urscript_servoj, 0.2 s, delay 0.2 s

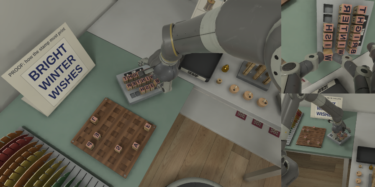R joints -11 37 -19 105 13 36 -26, 644 -48 71, 18 -2 -98, 98 -8 18, 17, tips 0 -21 176, 30 95 176, 0 19 178, -30 94 176. Torso joints 755. Camera 310 263 749, 40 -28 -87, -51 -86 5
servoj([-0.1840, 0.6469, -0.3315, 1.8365, 0.2217, 0.6206, -0.4551])
rq_move(226)
set_thumb([0.000, -0.021, 0.176])
set_index([0.030, 0.095, 0.176])
set_middle([0.000, 0.019, 0.178])
set_ring([-0.030, 0.094, 0.176])
set_torso([0.755])

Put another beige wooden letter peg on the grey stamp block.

servoj([-0.1701, 0.6763, -0.3132, 1.8362, 0.2450, 0.5847, -0.4563])
rq_move(252)
set_thumb([0.000, -0.016, 0.174])
set_index([0.030, 0.096, 0.175])
set_middle([0.000, 0.011, 0.175])
set_ring([-0.030, 0.095, 0.176])
